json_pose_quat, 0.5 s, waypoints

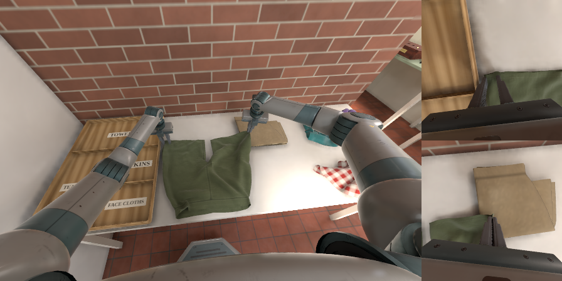R 733 -314 892, 23 -6 -97, -26 -97 0, 2. L 759 199 817, 13 0 -99, 0 -100 0, 27. Base. Head -7 51. Camera 133 -10 1565, 63 -7 -78, -11 -99 0
{"right": {"position": [0.733, -0.314, 0.892], "rotation": [0.014, 0.984, -0.130, 0.119], "gripper": 0.002}, "left": {"position": [0.759, 0.199, 0.817], "rotation": [0.001, 0.998, 0.001, 0.066], "gripper": 0.027}, "base": [0.000, 0.000, 0.000], "head": [-0.114, 0.884]}

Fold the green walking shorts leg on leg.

{"right": {"position": [0.733, -0.313, 0.892], "rotation": [0.017, 0.984, -0.129, 0.120], "gripper": 0.000}, "left": {"position": [0.759, 0.199, 0.815], "rotation": [0.001, 0.998, 0.001, 0.067], "gripper": 0.020}, "base": [0.001, 0.000, 0.000]}
